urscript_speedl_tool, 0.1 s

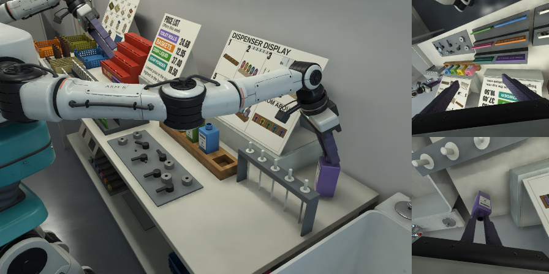R 333 497 734, 43 90 7, -16 0 99, 22. L -356 355 1237, 59 77 -22, -33 48 81, 128. Base. Camera 1445, 0 51 86, 100 0 0

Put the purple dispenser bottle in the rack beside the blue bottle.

speedl(in_tool([-0.040, -0.004, -0.106, 0.00, 0.00, 0.00]), a=5) # right
rq_move(255) # right
speedl(in_tool([0.000, 0.000, 0.000, 0.00, 0.00, 0.00]), a=5) # left
rq_move(0) # left
set_base([0.000, 0.000, 0.00])
